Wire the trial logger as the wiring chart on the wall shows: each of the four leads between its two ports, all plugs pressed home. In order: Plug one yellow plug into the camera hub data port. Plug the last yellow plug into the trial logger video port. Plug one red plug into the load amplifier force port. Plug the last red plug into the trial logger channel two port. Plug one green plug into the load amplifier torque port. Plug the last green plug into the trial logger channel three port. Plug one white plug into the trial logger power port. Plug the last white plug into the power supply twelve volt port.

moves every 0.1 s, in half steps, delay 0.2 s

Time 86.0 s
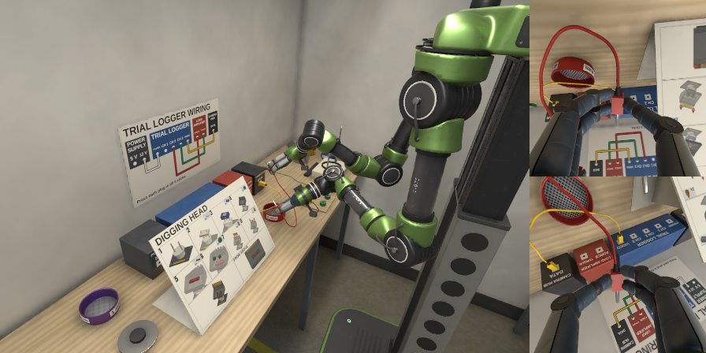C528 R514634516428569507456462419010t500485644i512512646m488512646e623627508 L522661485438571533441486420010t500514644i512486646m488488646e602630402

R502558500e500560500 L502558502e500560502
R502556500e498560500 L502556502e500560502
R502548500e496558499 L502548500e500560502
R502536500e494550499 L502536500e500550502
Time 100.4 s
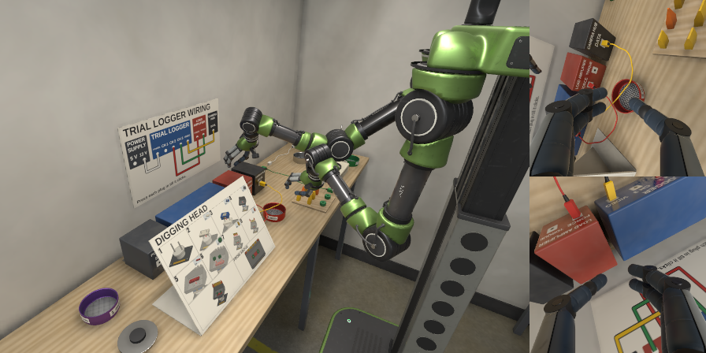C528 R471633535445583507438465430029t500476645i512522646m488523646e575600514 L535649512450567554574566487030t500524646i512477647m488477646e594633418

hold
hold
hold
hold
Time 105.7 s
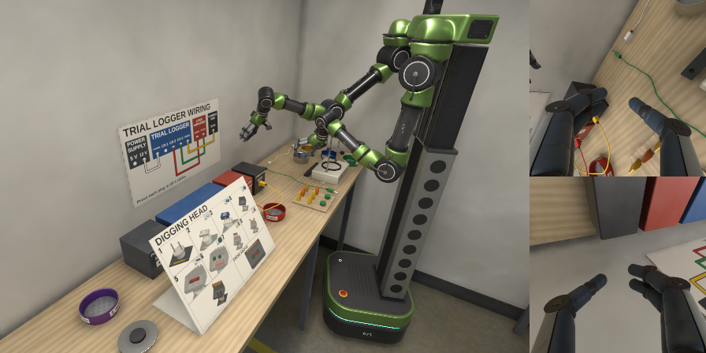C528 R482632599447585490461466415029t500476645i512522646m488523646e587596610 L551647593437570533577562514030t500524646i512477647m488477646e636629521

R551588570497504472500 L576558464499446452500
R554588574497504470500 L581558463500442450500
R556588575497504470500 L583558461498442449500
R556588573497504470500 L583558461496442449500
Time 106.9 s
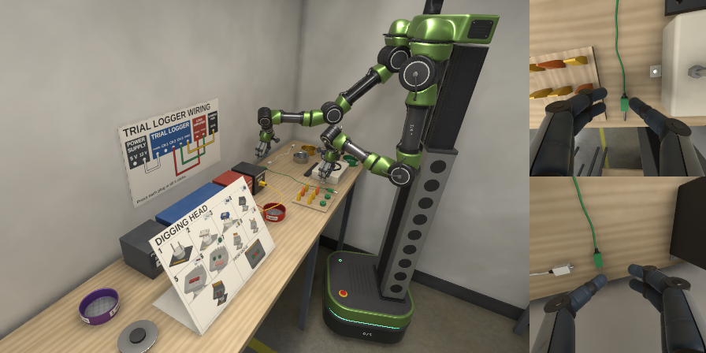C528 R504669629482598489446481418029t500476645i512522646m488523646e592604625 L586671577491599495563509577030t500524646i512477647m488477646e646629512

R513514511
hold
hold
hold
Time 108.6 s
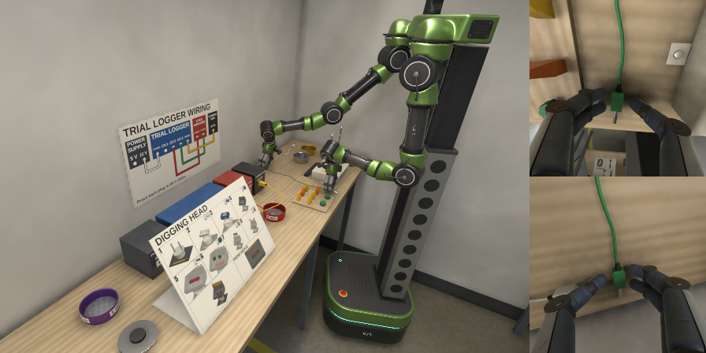C528 R508686632482598490445482418029t500477645i512522646m488523646e591602626 L591686575501600493555505584030t500524646i512477647m488477646e649628511

Rt500503501i500496501m500496501 Lt500495500i500505500m500504500
R502504498500500500500t500503501 Li500505500
Rt500503501i500496500m500495500 Lt500495500i500505500m500504500
Rt500504501i500494500m500494500 Lt500495500i500505500m500504500
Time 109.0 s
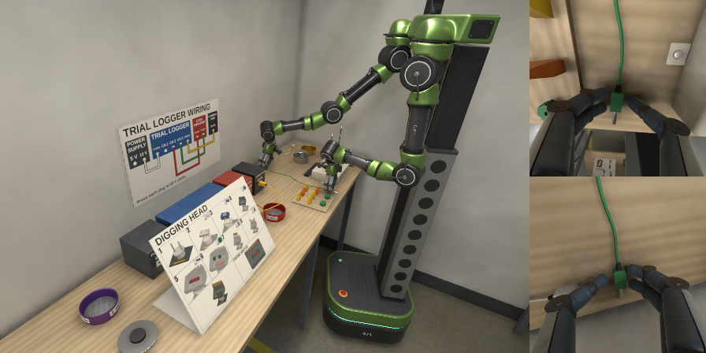C528 R508686632482598491445482418024t500479645i512520647m488521647e590602626 L591686575501600493555505584024t500521645i512481647m488479646e648628511

Rt500504500m500494499 L502502498t500495500i500505500m500504500
Rt500505500i500495500m500494500 Lt500495500i500505500m500504500
R502502498t500505500i500494500m500494500 Lt500495500i500505500m500504500
Rt500501500i500498500m500499500 Lt500501500i500500499m500504500
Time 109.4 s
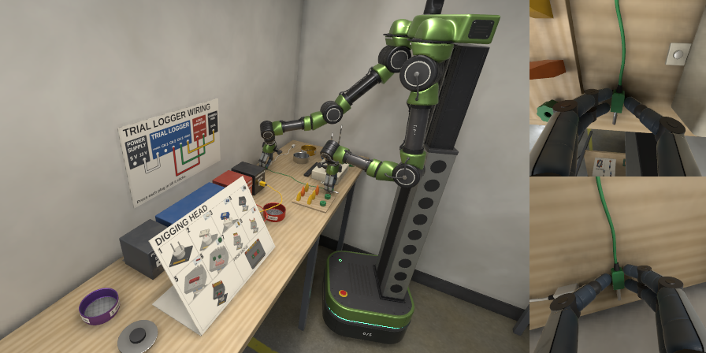C528 R508686632482598491445482418015t500483645i512515647m488515647e590602625 L591686575501600493555505584015t500516645i512485647m488483646e649628511

Rt500511495i500490496m500491496 Lt500494498i500505498m500504499
Rt500522488i500482491m500482491 Lt500482492i500514494m500512495
Rt500529483i500476488m500476488 Lt500472484i500523489m500520490
Ri500477488 Lt500471483i500524488m500522489
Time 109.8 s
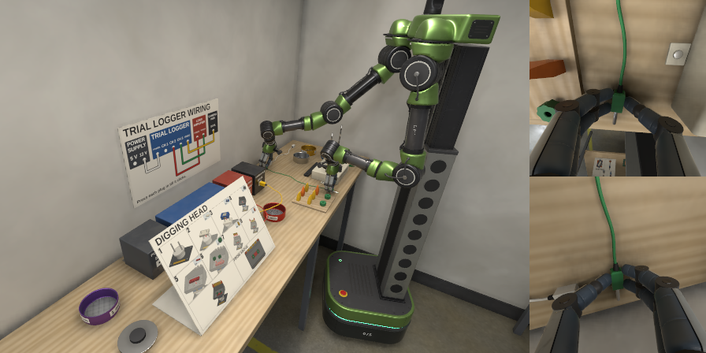C528 R508686632482598491445482418011t500485645i512513647m488513647e590602625 L591686575501600493554505584013t500516645i512486647m488485647e649628510

Li500525488
Rt500525487i500478490m500479490
Rt500519491i500483492m500483492 Lt500473485m500523489
Rm500483493
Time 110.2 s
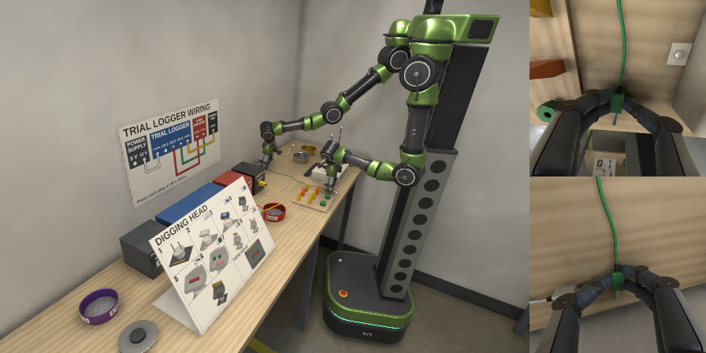C528 R508686632482598490445482418009t500486644i512513646m488513646e591602625 L591687575501600493554505584010t500513644i512487646m488486646e649628510

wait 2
R504490498 L500490500
R506478499 L498478502
R508462497 L496462504500502500500
R509448495 L491450505502504502500
R505436489496500498500 L483438504501508506500
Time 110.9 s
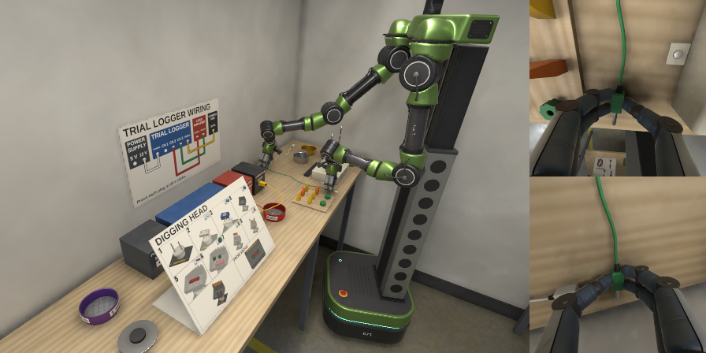C528 R508684632482598490445482418009t500486644i512513646m488513646e592604625 L591684575501600493555505584010t500513644i512487646m488486646e648628511

R498426482494500497500 L476430499500514514500
R487420470492498497500 L460426494502524522500
R476416461492498499500 L449428486502536532500
R465416450492496503500 L436432479504546541500
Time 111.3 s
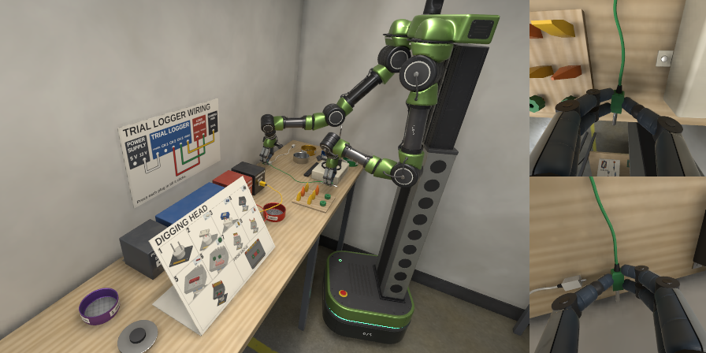C528 R508674630483598488445481419009t500486644i512513646m488513646e594605625 L587675575495600494559508580010t500513644i512487646m488486646e647628512

R460418441495496508500 L428440474503554547500
R459420437497496512500 L423448471502558551500
R459422435500496516500 L419454471502560553500
R459422435502496518500t500518492m500483492 L417460471500562552500
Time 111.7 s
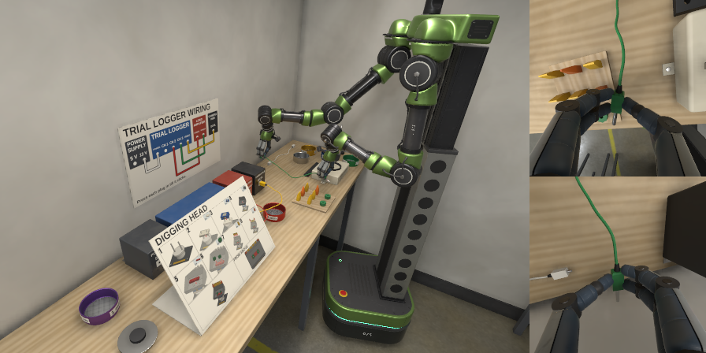C528 R502662622481597485447477418009t500486644i512513646m488513646e590602622 L576665572472596500575522563010t500513644i512487646m488486646e647628512

R459426433504494519500 L415462470498562552500
R459426433504494519500 L415464470496562550500
R459428433504494519500 L417466471495562548500
R463432437502494516500 L422468473493558544500
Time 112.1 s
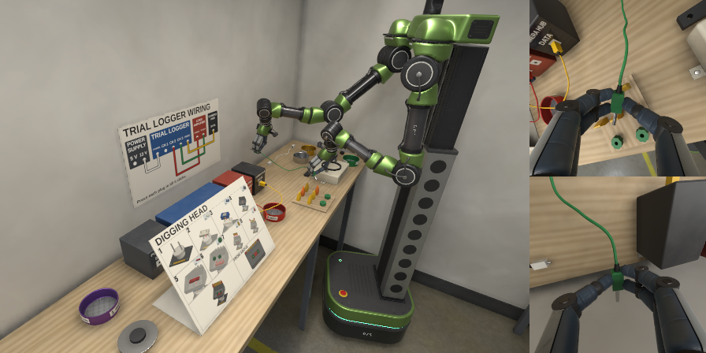C528 R495650612472595486452473417010t500486644i512513646m488512646e588599617 L562659568450585513582543537010t500513644i512487646m488486646e648628513

R466438444502494514500 L432472476492552537500
R473448453501496510500 L444476482492544531500
R480460462501496508500 L457480487491534523500
R487472474 L473486493494522515500
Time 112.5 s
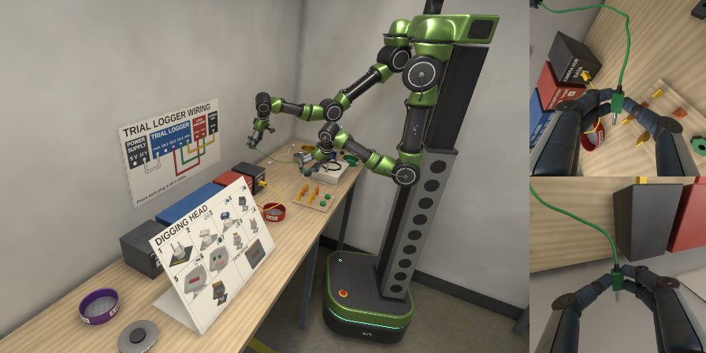C528 R490641602465593486456471415010t500486644i512513646m488512646e586595613 L551655564439574526579561512010t500513644i512487646m488486646e647629515

hold
L496496500
Lt500474486
L502498500
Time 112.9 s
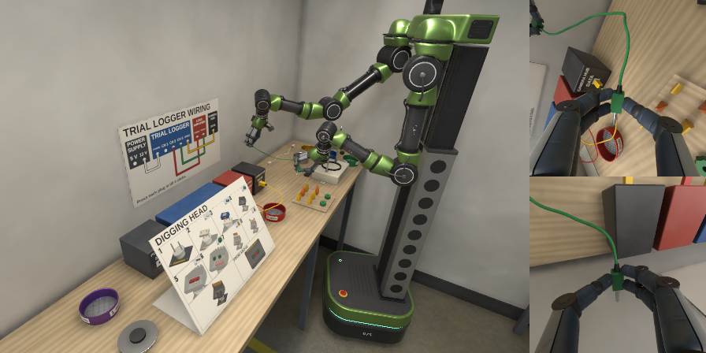C528 R488638599463592486458470414010t500486644i512513646m488512646e584593611 L547653563437571531575566503010t500513644i512487646m488486646e646629516

hold
B499500500
B491503500
B480508500
B472511500
B475509500
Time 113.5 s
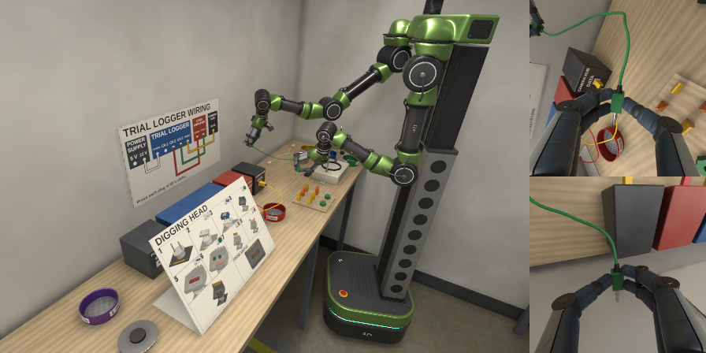C528 R489639599464592486458470414010t500486644i512513646m488512646e588594609 L548653562437571530575566503010t500513644i512487646m488486646e649629514

B486505500
B497506498
B502513495
B503523490
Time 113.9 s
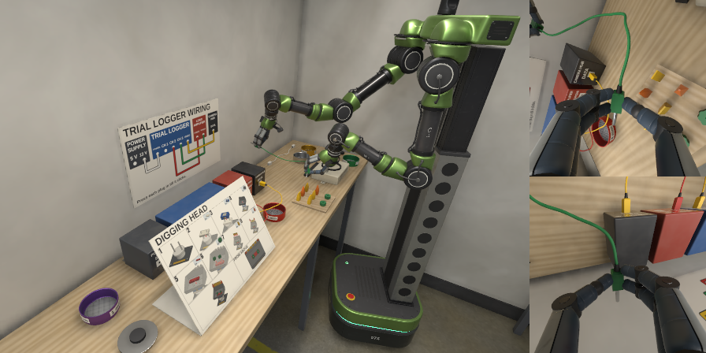C528 R500636592462592487458470414010t500486644i512513646m488512646e594593605 L559652556436570531575567503010t500513644i512487646m488486646e655629510

B503532487
B503541484
Li500526487m500524488 B503549482
B503556479
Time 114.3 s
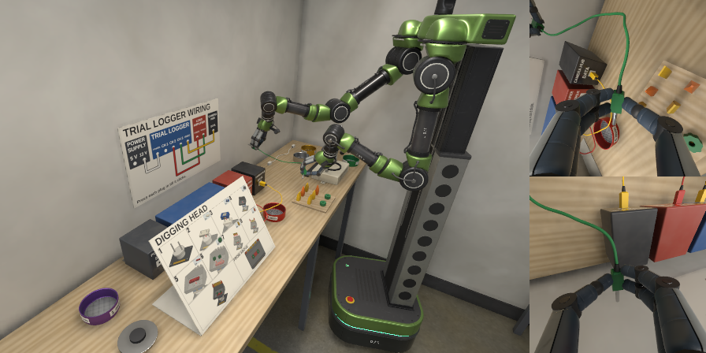C528 R494639591463592487455470416010t500486644i512513646m488512646e592593596 L552653552438571532575566501010t500513644i512487646m488486646e650629499

B504561476
B505564474
B506567473
B505568473
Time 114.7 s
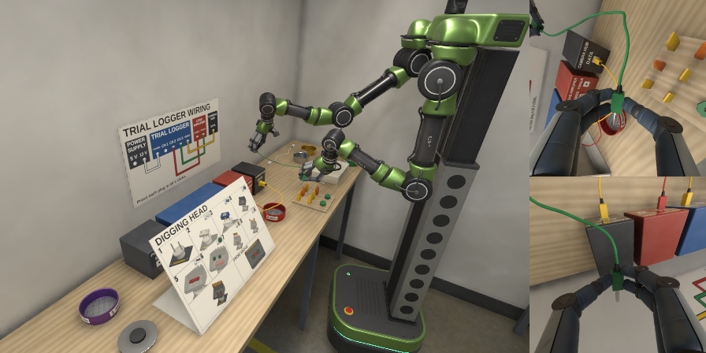C528 R492637578462592489450470418010t500486644i512513646m488512646e588593578 L548653536439571536575566496010t500513644i512487646m488486646e640629477

B505568473
B505567474
B505564475
B504560476
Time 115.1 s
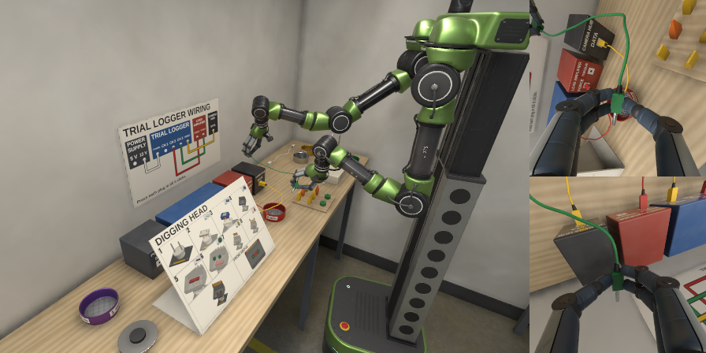C528 R486638565462592492444470423010t500486644i512513646m488512646e583593558 L539653519443571541575566490010t500513644i512487646m488486646e626629453

B504554478
B503548481
B503541484
B502532488
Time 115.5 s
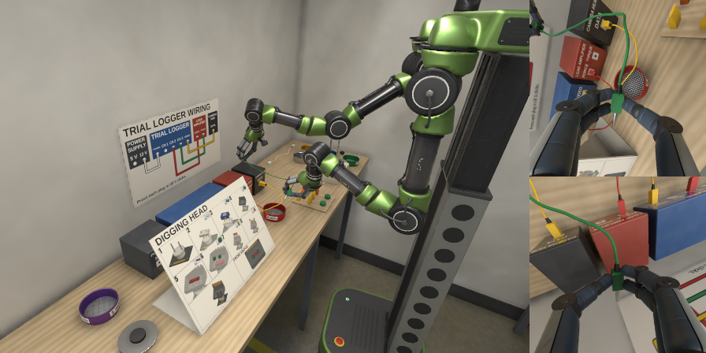C528 R481638554461592495439470426010t500486644i512513646m488512646e577593541 L530653505446571545574566486010t500513644i512487646m488486646e614629434

B501523491
B500513495
Lt500475487
hold
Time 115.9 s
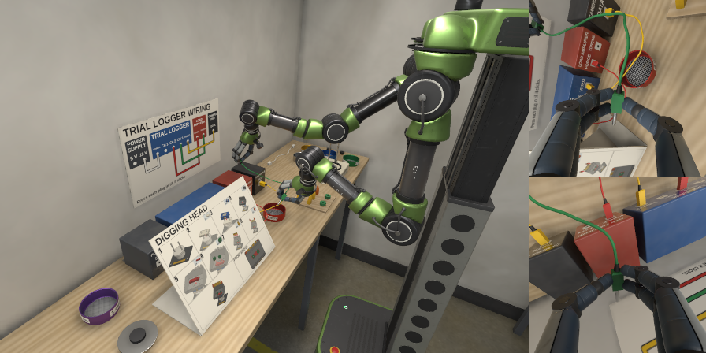C528 R477638548461592497437471428010t500486644i512513646m488512646e574594534 L525653497447571546573566483010t500513644i512487646m488486646e608629426

hold
hold
hold
hold
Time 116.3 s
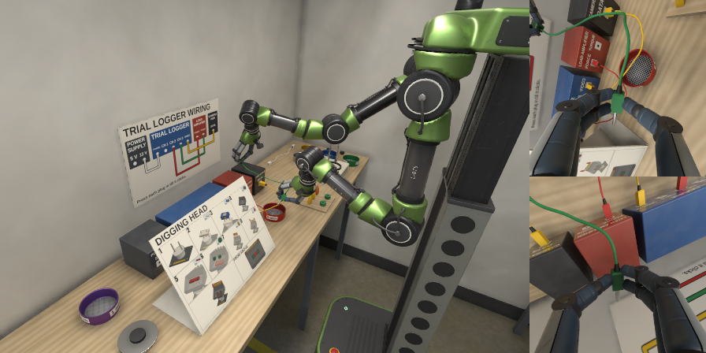C528 R478638549461592496437470429010t500486644i512513646m488512646e574593534 L525653498447571546573566483010t500513644i512487646m488486646e608629426

hold
hold
hold
R506500501498498500500 L500500502498504502500
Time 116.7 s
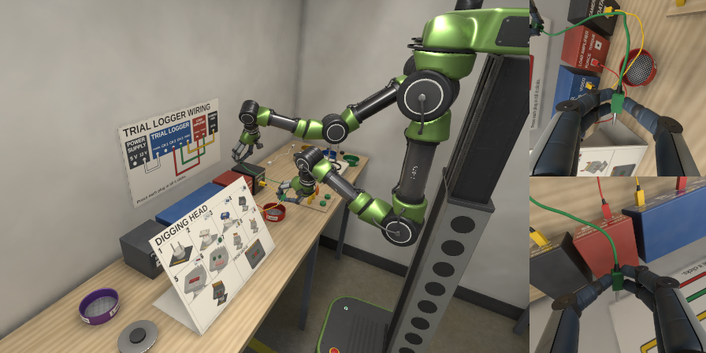C528 R478638548461592496437470429010t500486644i512513646m488512646e574593534 L525653497447571546573566483010t500513644i512487646m488486646e608629426

R510502498498496498500 L499504504497512505500
R515506495495490497500 L493508505493524509500
R521508493491484493500 L489512510488536514500
R529514491489478492500 L484518513485548519500
